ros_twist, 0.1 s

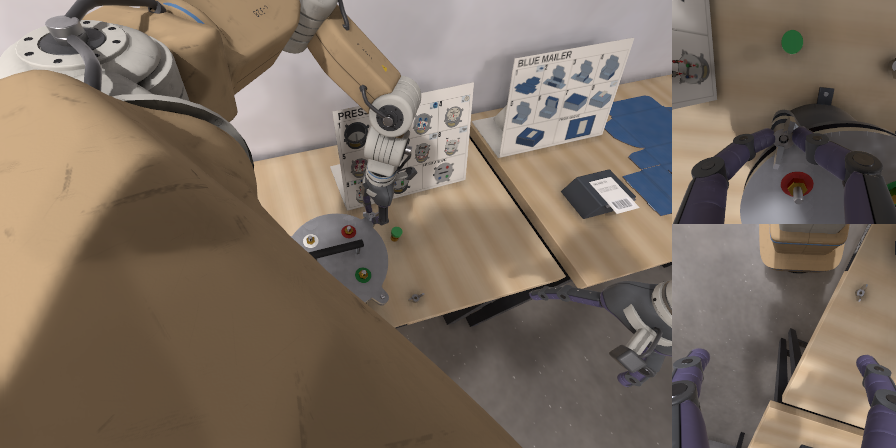R 399 -93 318, 0 0 -100, 0 100 0, 126, tips 0 -74 146, 0 74 147. L 344 316 170, 0 0 -100, -20 -98 0, 13, tips 0 15 146, 0 -15 146. Base. Head 55 60. Camera 55 57 780, 28 41 -87, 82 -57 0

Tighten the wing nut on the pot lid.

right_twist: {linear: {x: 0.000, y: 0.000, z: 0.000}, angular: {x: 0.00, y: 0.00, z: 0.00}}
right_gripper: {position: 0.126}
right_thumb: {thumb_x: 0.000, thumb_y: 0.000, thumb_z: 0.000}
right_index: {index_x: 0.000, index_y: 0.000, index_z: 0.000}
left_twist: {linear: {x: 0.000, y: 0.000, z: 0.000}, angular: {x: 0.00, y: 0.01, z: -1.16}}
left_gripper: {position: 0.000}
left_thumb: {thumb_x: 0.000, thumb_y: 0.000, thumb_z: 0.000}
left_index: {index_x: 0.000, index_y: 0.000, index_z: 0.000}
cmd_vel: {linear: {x: 0.000, y: 0.000}, angular: {z: 0.00}}
head: {pan: 0.00, tilt: 0.00}
